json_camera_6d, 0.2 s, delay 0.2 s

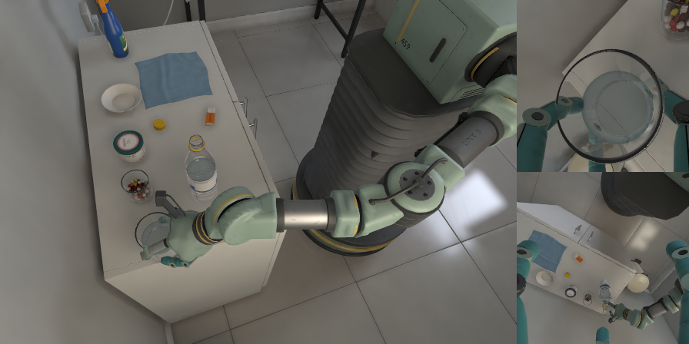R 130 -462 490, -6 51 86, 33 82 -47, 142, tips 0 -82 147, 71 41 147, -71 41 147. L -201 154 666, -72 35 60, 1 -86 51, 63, tips 0 60 151, 21 -21 149, -19 -21 149. Camera 1508, 6 -51 -86
{"right": {"position": [0.130, -0.462, 0.490], "rotation": [0.941, -0.256, 0.220, 0.332, 0.819, -0.468], "gripper": 0.142, "thumb": [0.000, -0.082, 0.147], "index": [0.071, 0.041, 0.147], "middle": [-0.071, 0.041, 0.147]}, "left": {"position": [-0.201, 0.154, 0.666], "rotation": [-0.699, -0.374, -0.610, 0.011, -0.858, 0.514], "gripper": 0.063, "thumb": [0.000, 0.060, 0.151], "index": [0.021, -0.021, 0.149], "middle": [-0.019, -0.021, 0.149]}}

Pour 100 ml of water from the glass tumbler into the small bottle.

{"right": {"position": [0.130, -0.461, 0.489], "rotation": [0.941, -0.256, 0.221, 0.332, 0.819, -0.468], "gripper": 0.142, "thumb": [0.000, -0.082, 0.147], "index": [0.071, 0.041, 0.147], "middle": [-0.071, 0.041, 0.147]}, "left": {"position": [-0.200, 0.148, 0.654], "rotation": [-0.698, -0.373, -0.611, 0.011, -0.859, 0.512], "gripper": 0.048, "thumb": [0.000, 0.025, 0.149], "index": [0.010, -0.001, 0.143], "middle": [-0.010, 0.001, 0.142]}}
